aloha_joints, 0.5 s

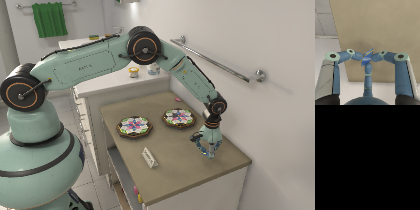R joints 15 64 70 2 42 -79, 592 -163 41, 1 0 -100, 47 88 1, 21, tips 0 -20 132, 14 10 132, -14 10 132. Torso joints 319. Base. Camera 73 -761 732, 37 78 -51, 90 -43 -1
[0.264, 1.110, 1.227, 0.036, 0.728, -1.373, 0.15, 0.000, -0.020, 0.132, 0.014, 0.010, 0.132, -0.014, 0.010, 0.132, 0.319, 0.000, 0.000, 0.000]

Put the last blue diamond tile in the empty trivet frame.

[0.263, 1.076, 1.239, 0.028, 0.758, -1.366, 0.04, 0.000, -0.014, 0.130, 0.011, 0.004, 0.129, -0.011, 0.004, 0.129, 0.319, 0.000, 0.000, 0.000]
